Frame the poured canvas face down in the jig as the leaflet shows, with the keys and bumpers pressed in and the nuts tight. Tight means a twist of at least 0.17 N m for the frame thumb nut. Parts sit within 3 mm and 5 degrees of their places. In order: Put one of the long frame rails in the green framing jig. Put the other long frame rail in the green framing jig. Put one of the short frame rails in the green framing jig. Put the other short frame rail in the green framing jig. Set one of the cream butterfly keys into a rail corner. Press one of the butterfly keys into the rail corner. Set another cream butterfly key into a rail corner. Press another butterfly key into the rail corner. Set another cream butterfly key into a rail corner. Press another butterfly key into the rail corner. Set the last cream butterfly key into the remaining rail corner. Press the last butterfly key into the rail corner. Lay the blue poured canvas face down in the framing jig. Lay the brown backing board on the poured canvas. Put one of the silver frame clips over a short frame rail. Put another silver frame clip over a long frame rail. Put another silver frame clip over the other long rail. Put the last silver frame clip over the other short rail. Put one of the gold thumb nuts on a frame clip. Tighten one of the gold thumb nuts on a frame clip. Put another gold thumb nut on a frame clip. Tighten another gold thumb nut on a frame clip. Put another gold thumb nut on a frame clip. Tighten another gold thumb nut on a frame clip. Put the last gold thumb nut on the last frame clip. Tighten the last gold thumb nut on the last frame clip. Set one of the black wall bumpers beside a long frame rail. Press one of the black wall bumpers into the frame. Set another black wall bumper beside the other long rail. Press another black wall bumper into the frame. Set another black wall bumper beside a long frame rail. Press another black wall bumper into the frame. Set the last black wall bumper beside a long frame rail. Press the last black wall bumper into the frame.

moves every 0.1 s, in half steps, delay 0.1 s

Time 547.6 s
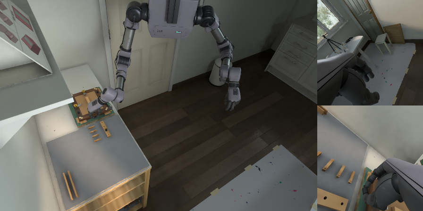C547 R410766465492599509405495468005t515532624i522560625m505544568r488541561l473539554e451711549 L629735475499600500496500600034t515477624i523429625m505429625r489460566l473462560e638690581

R547500503488530503500
R547500503488530503500
R549502505488530503500
R549504505488530503500
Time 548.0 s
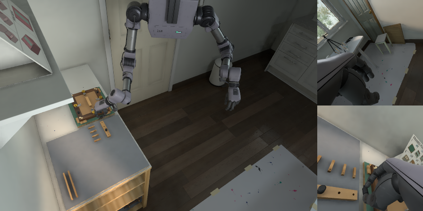C547 R420766465490600502401491490005t515532624i522560625m505544568r488541561l473539554e461713548 L629735475499600500496500600034t515477624i523429625m505429625r489460566l473462560e638690581

R545508504490526503500
R538518500494516501500
R534528501496510500500
R530532501
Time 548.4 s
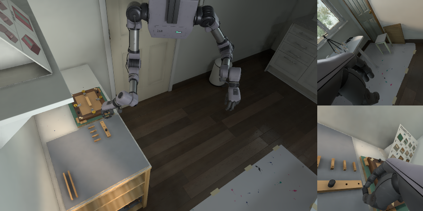C547 R430768466488599496401489509005t515532624i522560625m505544568r488541561l473539554e470713546 L629735475499600500496500600034t515477624i523429625m505429625r489460566l473462560e638690581

R526534503
R520528502
R514520501
R506510497
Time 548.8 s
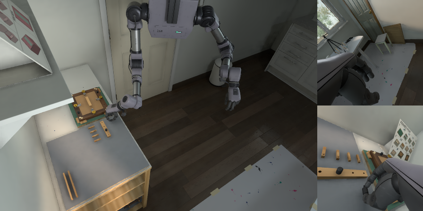C547 R435775466488599496401488512005t515532624i522560625m505544568r488541561l473539554e474712545 L629735475499600500496500600034t515477624i523429625m505429625r489460566l473462560e638690581

hold
R500500500
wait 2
R500502500
R500506500
